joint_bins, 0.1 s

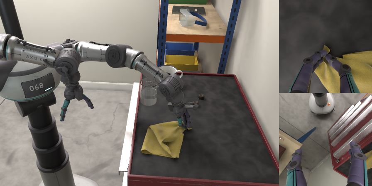R joints 141 -8 48 76 -24 -73 -38, 323 32 1090, 0 0 -100, 0 100 0, 83, tips 0 -50 96, 8 49 97, -8 49 97. L joints 107 22 16 36 -35 -53 104, 510 349 975, 32 23 -92, 31 -94 -12, 0, tips 0 5 97, 8 -3 99, -8 -6 99. Torso joints 350. Camera 891 -209 1573, -62 54 -57, 65 76 1

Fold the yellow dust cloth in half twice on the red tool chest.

128 128 128 129 128 128 128 255 128 128 128 128 128 128 128 128 128 129 128 128 130 128 129 129 1 128 124 126 128 131 127 128 131 128 128
